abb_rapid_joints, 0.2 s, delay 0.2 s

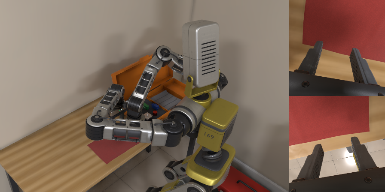R joints 114 -19 -109 92 110 -66 114, 288 149 82, 7 -2 -100, -20 -98 0, 48. L joints 94 38 -97 111 93 -85 -119, 396 125 81, -2 0 -100, 20 98 0, 48. Torso joints 326. Base. Camera -339 1088 1208, 41 -68 -61, -83 -56 6
T_ROB_R: MoveAbsJ [114.1,-18.7,-109.1,91.6,110.5,-66.2,113.9], vmax, fine, tool0;
T_ROB_R: g_MoveTo 48.2;
T_ROB_L: MoveAbsJ [94.4,38.4,-97.1,111.2,92.6,-85.2,-118.9], vmax, fine, tool0;
T_ROB_L: g_MoveTo 47.7;
Set_torso [326.4];
Set_base [0.0,0.0,0.0];

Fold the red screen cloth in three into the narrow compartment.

T_ROB_R: MoveAbsJ [106.3,-18.7,-110.1,89.2,102.8,-67.7,116.1], vmax, fine, tool0;
T_ROB_L: MoveAbsJ [91.0,37.1,-99.2,108.1,88.8,-82.2,-121.7], vmax, fine, tool0;
Set_torso [325.2];
